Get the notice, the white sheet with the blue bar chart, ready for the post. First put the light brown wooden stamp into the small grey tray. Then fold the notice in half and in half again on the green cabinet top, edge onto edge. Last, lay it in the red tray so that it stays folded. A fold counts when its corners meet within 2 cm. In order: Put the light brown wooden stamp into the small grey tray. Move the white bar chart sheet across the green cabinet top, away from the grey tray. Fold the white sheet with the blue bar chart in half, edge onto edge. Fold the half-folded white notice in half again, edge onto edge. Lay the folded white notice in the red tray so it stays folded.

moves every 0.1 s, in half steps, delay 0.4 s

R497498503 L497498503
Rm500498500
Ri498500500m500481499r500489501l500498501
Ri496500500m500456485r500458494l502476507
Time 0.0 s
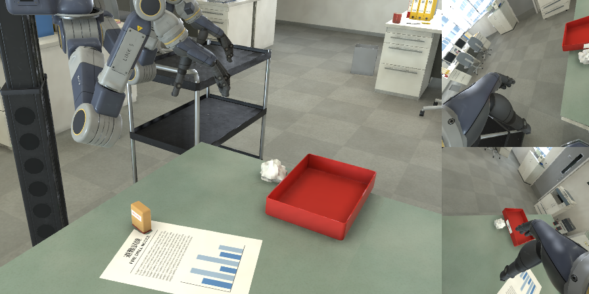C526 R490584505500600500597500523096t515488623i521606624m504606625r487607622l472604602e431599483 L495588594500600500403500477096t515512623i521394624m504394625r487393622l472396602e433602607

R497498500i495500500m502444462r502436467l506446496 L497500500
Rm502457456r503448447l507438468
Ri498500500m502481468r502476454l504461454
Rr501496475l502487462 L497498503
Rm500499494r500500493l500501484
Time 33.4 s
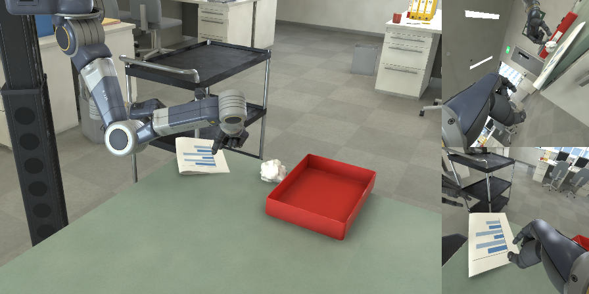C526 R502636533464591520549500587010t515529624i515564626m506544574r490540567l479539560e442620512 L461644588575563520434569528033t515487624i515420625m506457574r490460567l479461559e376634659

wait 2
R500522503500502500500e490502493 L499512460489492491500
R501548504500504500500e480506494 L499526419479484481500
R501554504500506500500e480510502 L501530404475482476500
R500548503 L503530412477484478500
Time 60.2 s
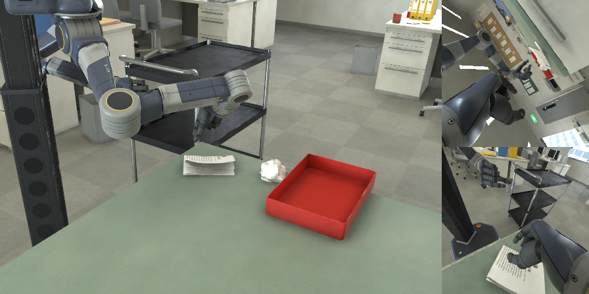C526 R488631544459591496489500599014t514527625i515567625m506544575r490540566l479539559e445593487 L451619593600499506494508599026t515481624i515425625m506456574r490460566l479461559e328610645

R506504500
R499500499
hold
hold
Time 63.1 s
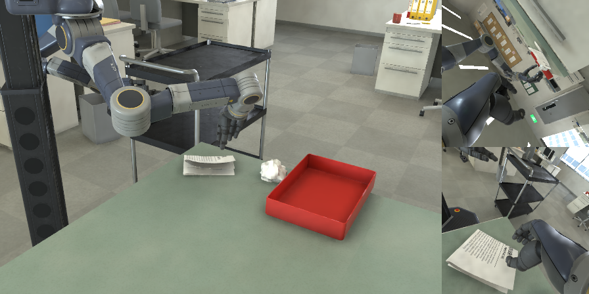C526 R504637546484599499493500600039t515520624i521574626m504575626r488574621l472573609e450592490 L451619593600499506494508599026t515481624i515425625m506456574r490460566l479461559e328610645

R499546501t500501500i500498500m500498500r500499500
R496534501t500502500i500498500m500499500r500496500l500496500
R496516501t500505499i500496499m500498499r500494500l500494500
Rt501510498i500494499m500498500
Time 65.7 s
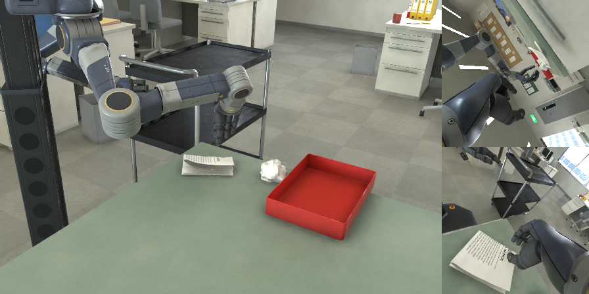C526 R501633546490599500494500600026t515526624i521567625m504567625r488566621l472568609e444593486 L451619593600499506494509599026t515481624i515425625m506456574r490460566l479461559e328610646

R456500503493502498500
R414502504487504498500e443508474
R402504504486504499500e436506472
R415512503489504500500e443510482
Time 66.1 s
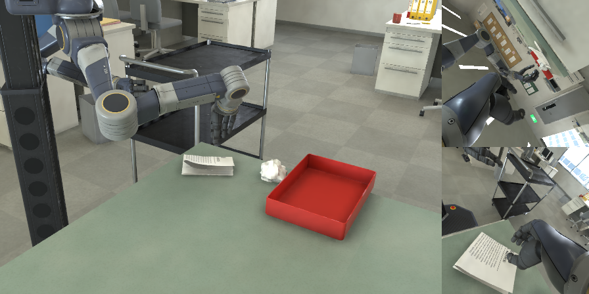C526 R500633546489599500494499600026t515526624i521567626m504567625r488568621l473570609e443593486 L451619593600499506494508599026t515481624i515425625m506456574r490460566l479461559e328610646

R449534501493502501500
R483554499
R497556500
R500548500
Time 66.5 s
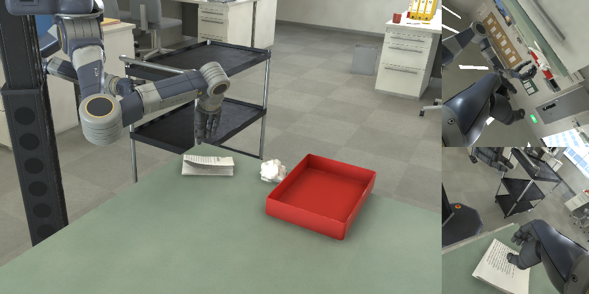C526 R485634546490599492496507600026t515526624i521567626m504567625r488568621l473570609e433595482 L451619593600499506494508599026t515481624i515425625m506456574r490460566l479461559e328610646

R499540501
R497532503
R497518503
Ri500501500m500501501
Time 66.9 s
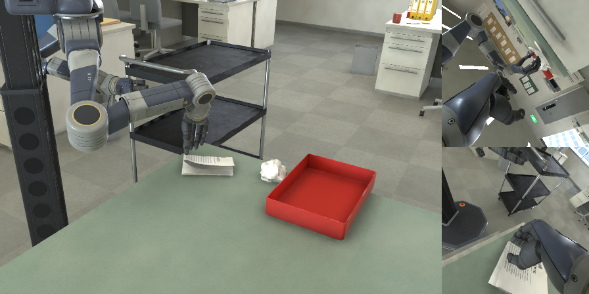C526 R479644546489599489497510599026t515526624i521567626m504567625r488568621l473570609e426600482 L451619593600500506494508599026t515481624i515425625m506456574r490460566l479461559e328611646

R499508499i500502500m500502502
Ri500503500
hold
Rm500503503r499501501
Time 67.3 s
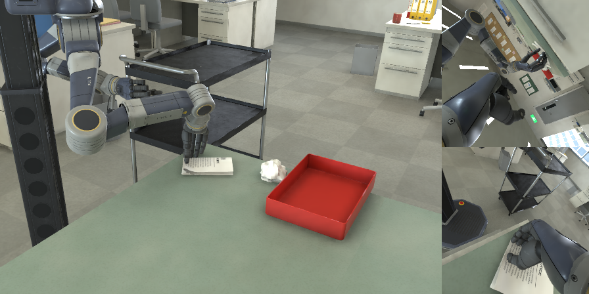C526 R479650546490599490497510599025t515526624i521566625m504566624r488567621l473570609e425603484 L451619593600499506494509599026t515481624i515425625m506456574r490460566l479461559e328610646

Ri500504501
Rm500504503r499502501
hold
Rm500505503r500502500
R499502499m500506503
R499472499e507482490
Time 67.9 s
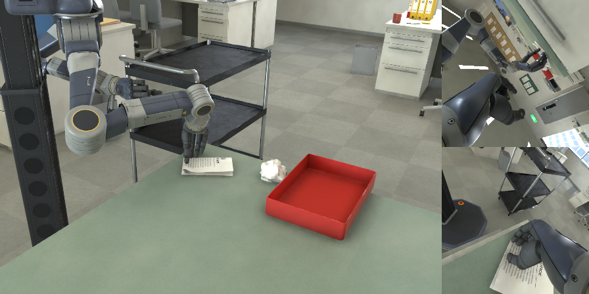C526 R479650546490599490497509600025t515526624i521567625m504565624r487567622l473570609e425603484 L451619593600499506494509599026t515481624i515425625m506456574r490460566l479461559e328610646

R499438499i500499500m500506503e516468485
R503420500i500498500m500501500r500499500e522464485
R511424500m500497499e529466490
R541454500m500496498e547472500
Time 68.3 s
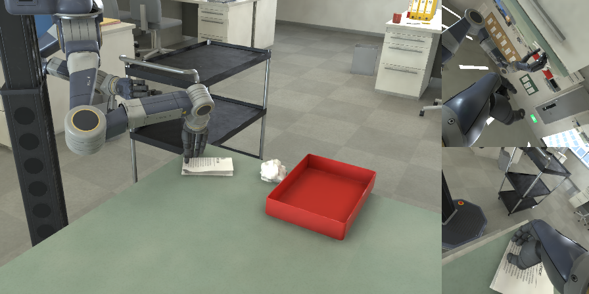C526 R479650546490599490497510599027t515526624i521569626m504566625r487569622l473570609e425603484 L451619593600499506494509599026t515481624i515425625m506456574r490460566l479461559e328610646

R568484500e559482513
R555500501e542490513
R525504501
hold
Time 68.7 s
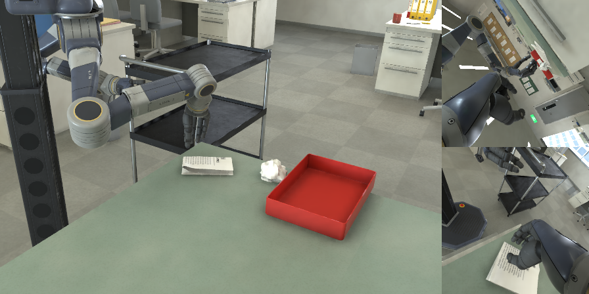C526 R480635546490599490497510599028t515526624i521568626m504570627r487569622l473570609e429595481 L451619593600499506494508599026t515481624i515425625m506456574r490460566l479461559e328610645

hold
hold
hold
hold
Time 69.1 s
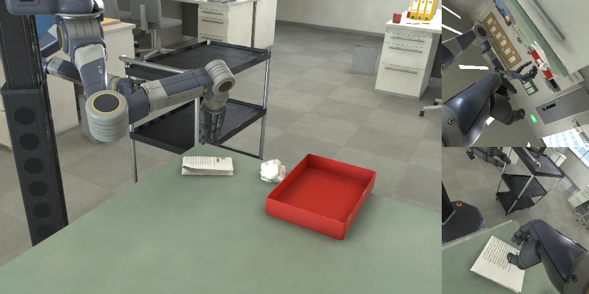C526 R491634545489599490497510599027t515526624i521567626m504568625r487568622l473570609e438593483 L451619593600500506494509599026t515481624i515425625m506456574r490460566l479461559e328610645

hold
R497528506
R497558508
R498562507
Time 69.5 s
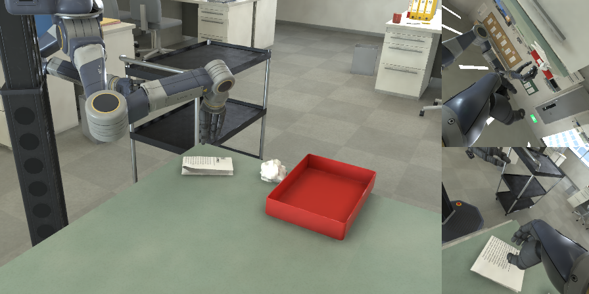C526 R491634545489599490497510599027t515526624i521567626m504567625r487568622l473570609e438593483 L451619593600499506494508599026t515481624i515425625m506456574r490460566l479461559e328610645

R498552504e493518507
R498542504
R499534501
R497518503
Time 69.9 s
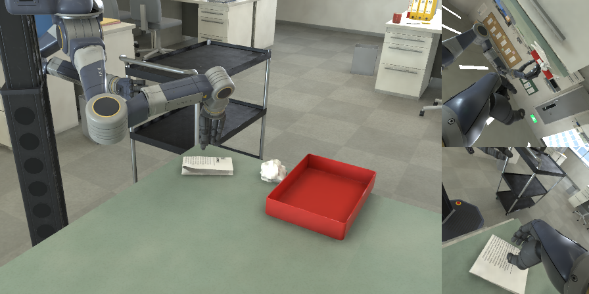C526 R491640546489599490497510599027t515526624i521567626m504567625r487568622l473570609e437596484 L451619593600499506494508599026t515481624i515425625m506456574r490460566l479461559e328610645

R497508500
hold
Rm500503502r501500500
Ri500502500m500504502
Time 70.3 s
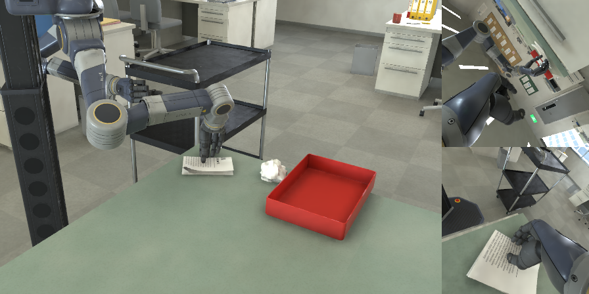C526 R491650547489599490497510599026t515526624i521567626m504566624r487568622l473570609e436600486 L451619593600499506494508599026t515481624i515425625m506456574r490460566l479461559e328611646

R499502499
R500472497i500503500m500505502
R504442499m500505502
R524440502i500501500m500501500
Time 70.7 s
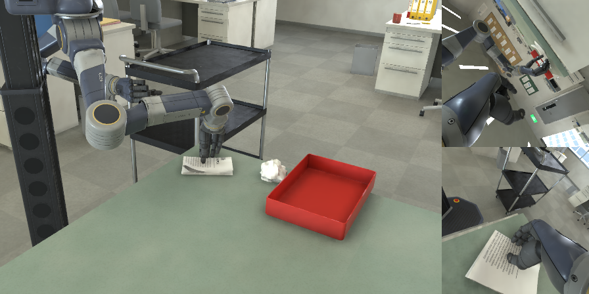C526 R491650547490599490497509600025t515526624i521566625m504565624r488568622l473570609e436600486 L451619593600499506494509599026t515481624i515425625m506456574r490460566l479461559e328610646

R542458502i500499500m500498499e544468506
R555488503r499500500e546476514
R555516503e540492523
R532536503e521508519
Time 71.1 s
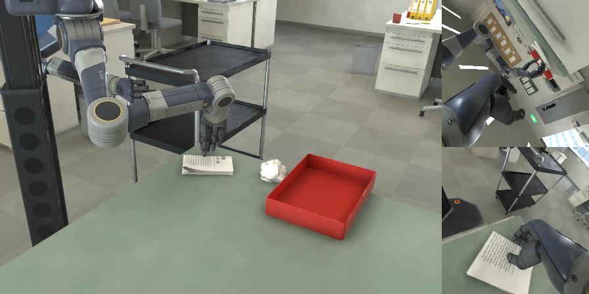C526 R492643546490599490497510599028t515526624i521569625m504570626r488568622l473570609e437598485 L451619593600499506494508599026t515481624i515425625m506456574r490460566l479461559e328611646

R507548502e500518511
R496546501e493520507
R494534500e493514504
R497520500
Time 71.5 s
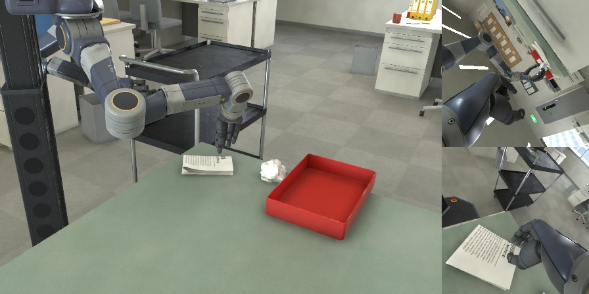C526 R504642547489599490497510599027t515526624i521567625m504568625r487568622l473570609e447593489 L451619593600499506494508599026t515481624i515425625m506456574r490460566l479461559e328610645

hold
Rm500502502
hold
Ri500502501m499503503r501502500
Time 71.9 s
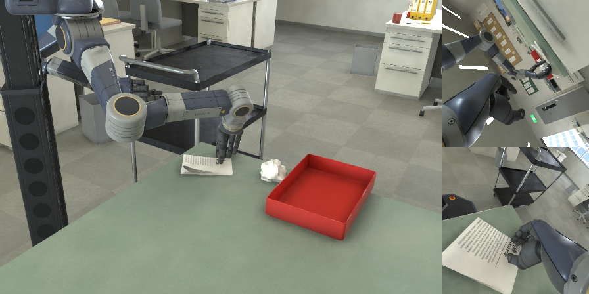C526 R504651547490599490497510600026t515526624i521567625m504566624r487567621l473570609e447597490 L451619593600499506494509599026t515481624i515425625m506456574r490460566l479461559e328610645

R497502497
R497472497
R494438497m500503503
R472432491m500501500r499499500
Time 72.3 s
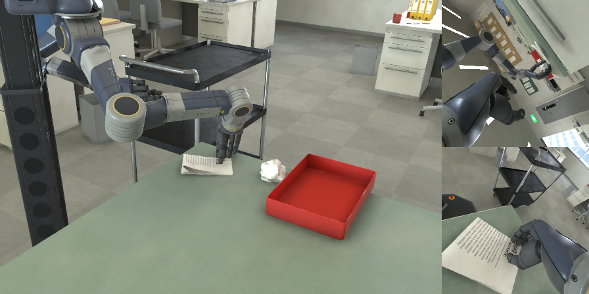C526 R504651547490599491497509600025t515526624i521566625m504566624r487567621l473570609e447597491 L451619593600499506494509599026t515481624i515425625m506456574r490460566l479461559e328610645

R448448485m501499499e464484468
R455470490i500499500
R477490496m500499499
hold
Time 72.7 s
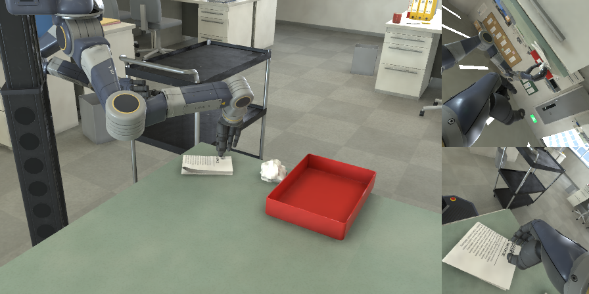C526 R503642546490599490497510599028t515526624i521568626m504569627r488569621l473570609e447595489 L451619593600500506494508599026t515481624i515425625m506456574r490460566l479461559e328610646

R499500501
hold
hold
R493496498501514499500 L507498529
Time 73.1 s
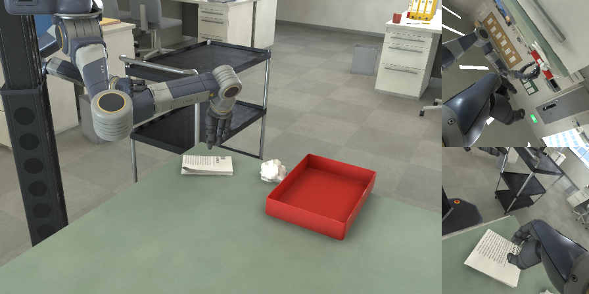C526 R496637544490599490497510599026t515526624i521567626m504568626r487568621l473570609e441593484 L451619593600499506494508599026t515481624i515425625m506456574r490460566l479461559e328610645

R490496493501530499500 L519496556
R488498490501534499500 L522494562e517516544
R486498491501534499500 L522494562e516510535
R486498491501534499500 L523494563
